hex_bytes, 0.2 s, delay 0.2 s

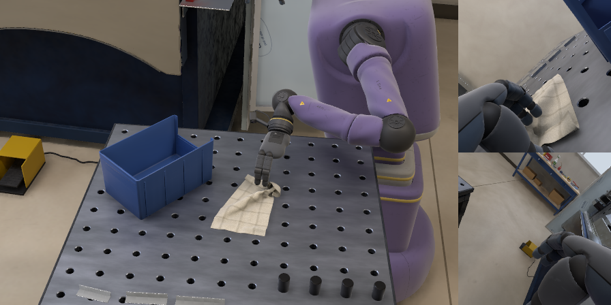R 124 766 1779, 0 100 0, -98 0 18, 83, tips 17 -11 104, 26 92 107, 7 92 107. L 105 989 1206, -11 93 -36, 22 38 90, 40, tips 17 -12 105, 26 -68 107, 7 -68 107. Camera 1815, 1 60 80, 100 -2 0

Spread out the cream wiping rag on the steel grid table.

8008008008008008000008008008008008008008008008007C68117447BD8007FF82F8047D7800800800800800800800
